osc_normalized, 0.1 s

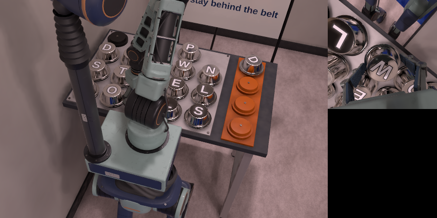R 289 115 30, 0 0 -100, -78 62 0, 115. Base. Camera -604 -212 1127, 62 15 -77, 27 -96 3

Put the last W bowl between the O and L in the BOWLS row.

[-0.001, 0.001, -0.018, 0.000, 0.000, 0.000, -0.56, 0.000, 0.000, 0.000]
